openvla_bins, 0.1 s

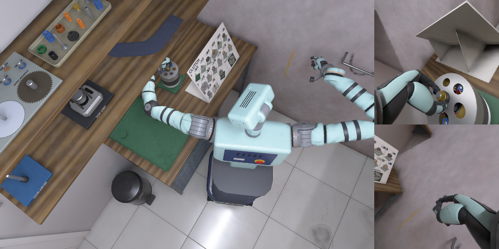R 661 -296 1322, 9 9 99, 1 -100 9, 0, tips 28 65 80, 24 92 102, 4 34 54. L -123 -359 1611, 8 36 93, -70 68 -20, 13, tips 12 -21 104, 13 -58 105, 5 -36 61. Base. Camera 2351, -8 -35 -93

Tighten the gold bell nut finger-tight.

128 128 128 128 128 128 0 128 128 128 128 128 128 128 128 128 128 128 128 125 114 91 42 128 128 128 128 128 128 128 128 128 128 128 128
